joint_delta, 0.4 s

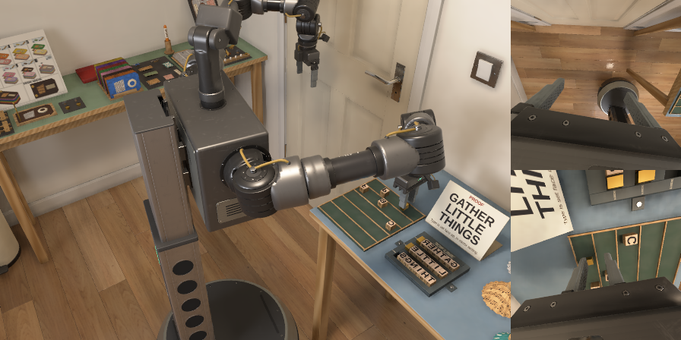R joints 99 15 -116 80 -69 13 50, 591 -164 64, 0 0 -100, -97 -25 0, 31. L joints 124 48 -121 93 -84 22 130, 524 426 225, 0 0 -100, 0 -100 0, 110. Torso joints 676. Base. Camera -189 -1001 1070, 25 73 -63, 93 -36 -4

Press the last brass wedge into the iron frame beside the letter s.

R486445496422503517477500 L500500500501500500501500 B500500500
